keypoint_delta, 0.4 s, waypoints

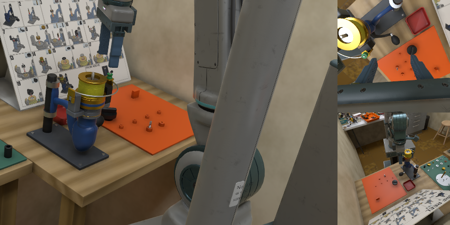R -69 356 1012, 0 100 1, -40 -1 92, 68. Camera 564, 8 42 90, 98 -19 0

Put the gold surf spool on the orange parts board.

R485468416478499487522501509
